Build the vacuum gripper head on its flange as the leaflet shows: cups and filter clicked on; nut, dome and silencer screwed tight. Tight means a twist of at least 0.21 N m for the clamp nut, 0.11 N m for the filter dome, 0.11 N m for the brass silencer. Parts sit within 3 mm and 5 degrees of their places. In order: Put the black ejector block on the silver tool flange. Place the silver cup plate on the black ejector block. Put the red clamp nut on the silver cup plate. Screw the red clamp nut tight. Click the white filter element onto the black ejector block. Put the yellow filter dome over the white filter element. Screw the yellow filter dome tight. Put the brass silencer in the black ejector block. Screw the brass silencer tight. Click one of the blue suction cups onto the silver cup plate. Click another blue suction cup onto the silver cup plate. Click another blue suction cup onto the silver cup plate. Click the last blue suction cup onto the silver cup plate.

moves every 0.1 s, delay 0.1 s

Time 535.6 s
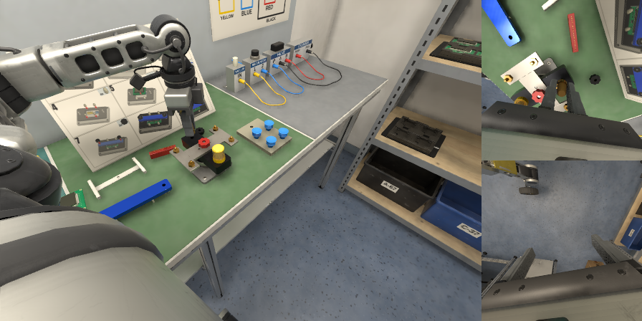C545 R621556241500600500540500592110e601489172 L470584363500600500500500600020e409536326 E536546

hold
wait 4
L500501501
L500503501
L500505501
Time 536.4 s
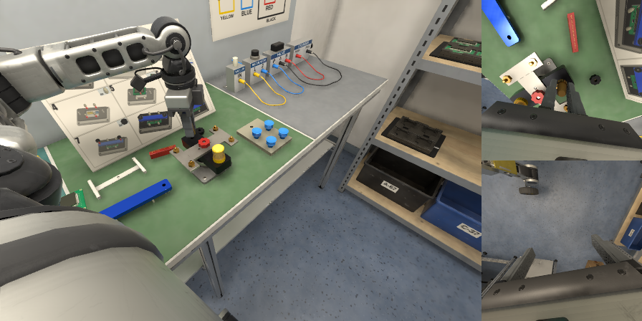C545 R621556241500600500540500592110e601489172 L470585364500600500500500600020e409536326 E536546

L500506500
L500506500
L499505500
L499504500
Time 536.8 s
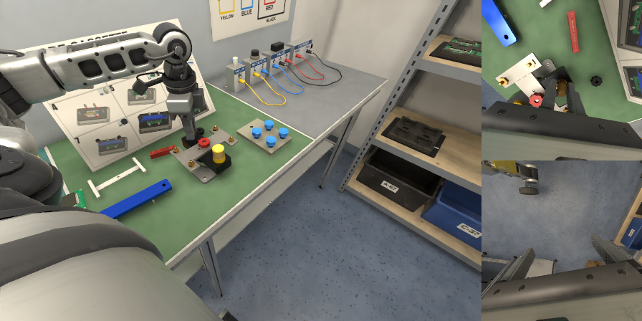C545 R621556241500600500540500592110e601489172 L470587364500600500500500600020e409536326 E536546

L500504500
hold
hold
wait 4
L500503500500508500500
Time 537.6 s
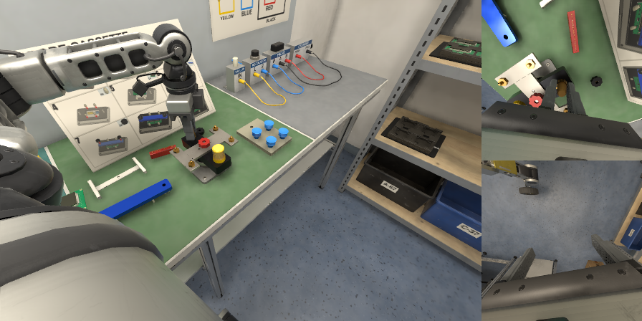C545 R621557241500600500540500592110e601490172 L470587364500600500500500600020e409536326 E536546

L500503500500519500500
L500503500500535500500
L500504500500548500500
L500503500500555500500
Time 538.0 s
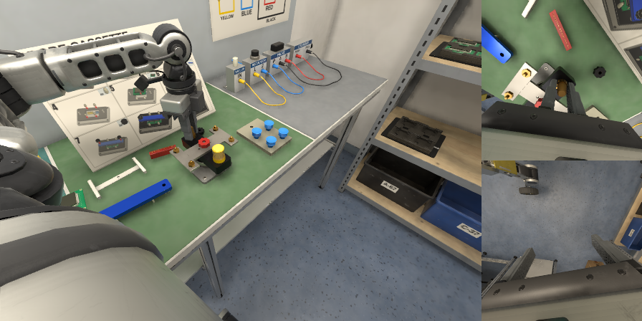C545 R621557241500600500540500592110e601490172 L470587364500600500537500593020e409536326 E536546

L500503500500557500500
L500503500500557500500
L500503501500557500500
L500503501500557500500
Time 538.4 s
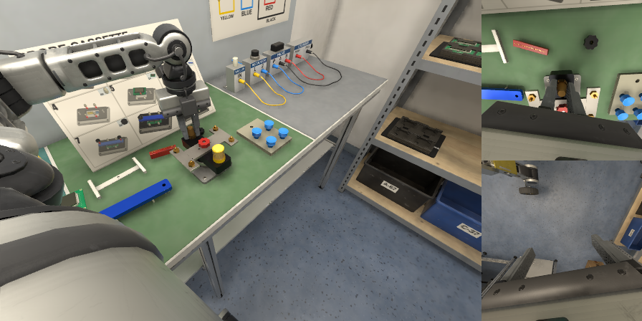C545 R621557241500600500540500592110e601489172 L470587364500600500593500536020e409536326 E536546

L500503501501557500500
L500503501500557500500
L500503501500557500500
L501503501500557500500
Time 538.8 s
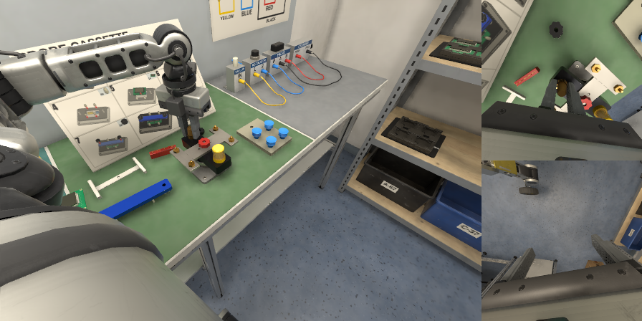C545 R621556241500600500540500592110e601489172 L470587364500600500589500455020e409537326 E536546

L501503501500557499500
L501503501500557499500
L501503500500557500500
L501503500500557500500
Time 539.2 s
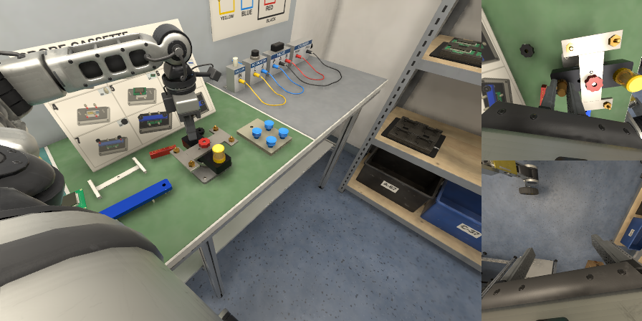C545 R621556241500600500540500592110e601489172 L470587364500600500527500404020e409537326 E536546

L501503500500557500500
L501502500500557499500
L501502500499557500500
L500502500499557500500e499497500
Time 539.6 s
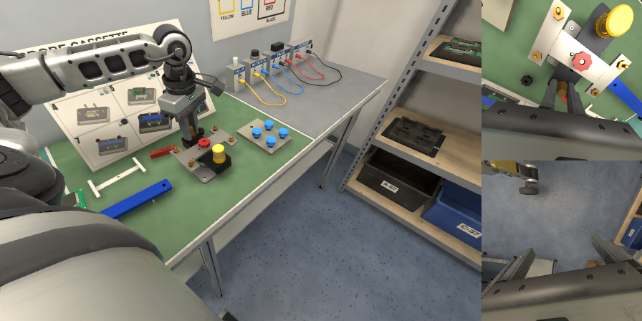C545 R621556241500600500540500592110e601489172 L470587364500600500447500415020e409537326 E536546

L500503500500557500500
L500503500500557500500
L500503500500557500500
L500503500499557500500
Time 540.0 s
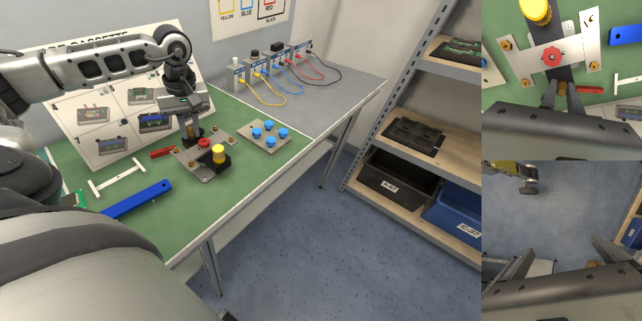C545 R621557241500600500540500592110e601489172 L470588364500600500402500483020e409536326 E536546

L500503500499554500500
L500503500500541500500
L500502500500527500500
L500500500500514500500
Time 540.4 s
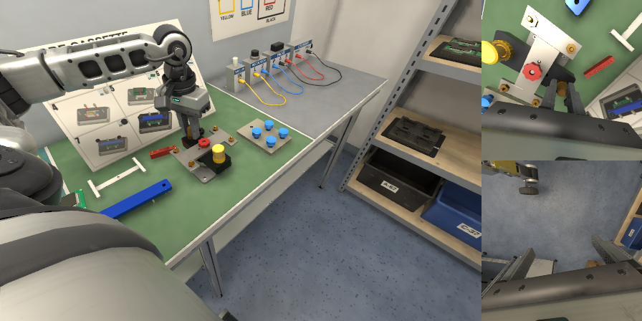C545 R621557241500600500540500592110e601489172 L470588364500600500412500548020e409536326 E536546

L500498500
L500497500
hold
hold
L500498500500492500514
